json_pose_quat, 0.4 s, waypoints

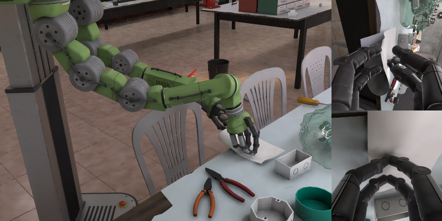R 708 -251 791, 33 -4 -94, 68 70 21, 0, tips 19 -2 147, 18 8 149, -18 5 148, -18 -5 148. L 675 -95 815, 65 -67 -36, 24 -27 93, 16, tips 19 16 147, 18 -16 147, -18 -16 146, -18 17 146. Camera 500 -1330 1447, -6 91 -42, 100 4 -6
{"right": {"position": [0.708, -0.251, 0.791], "rotation": [0.163, 0.386, 0.907, 0.048], "gripper": 0.000, "thumb": [0.019, -0.002, 0.147], "index": [0.018, 0.008, 0.149], "middle": [-0.018, 0.005, 0.148], "ring": [-0.018, -0.005, 0.148]}, "left": {"position": [0.675, -0.095, 0.815], "rotation": [0.523, 0.767, 0.303, 0.215], "gripper": 0.016, "thumb": [0.019, 0.016, 0.147], "index": [0.018, -0.016, 0.147], "middle": [-0.018, -0.016, 0.146], "ring": [-0.018, 0.017, 0.146]}}

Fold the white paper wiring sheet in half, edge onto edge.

{"right": {"position": [0.706, -0.251, 0.796], "rotation": [0.164, 0.386, 0.907, 0.047], "thumb": [0.019, 0.016, 0.137], "index": [0.018, -0.021, 0.132], "middle": [-0.018, -0.022, 0.132], "ring": [-0.018, 0.022, 0.132]}, "left": {"position": [0.650, -0.066, 0.826], "rotation": [0.489, 0.789, 0.313, 0.201], "middle": [-0.018, -0.017, 0.147], "ring": [-0.018, 0.016, 0.146]}}
